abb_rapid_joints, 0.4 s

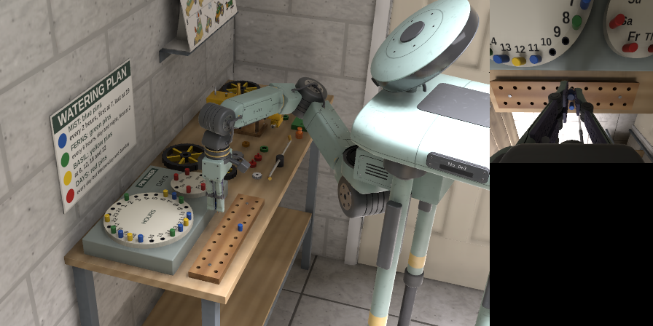R joints 41 106 -70 121 -66 97 -109, 570 153 92, 0 0 -100, 25 -97 0, 10. Torso joints 597. Base. Camera -244 1309 1045, 46 -73 -51, -84 -54 2
MoveAbsJ [40.7,106.1,-70.4,121.4,-65.9,97.4,-109.4], vmax, fine, tool0;
g_MoveTo 10.2;
Set_torso [596.7];
Set_base [0.0,0.0,0.0];

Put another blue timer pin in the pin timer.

MoveAbsJ [33.3,107.4,-73.3,106.6,-68.3,100.1,-116.7], vmax, fine, tool0;
g_MoveTo 0.3;
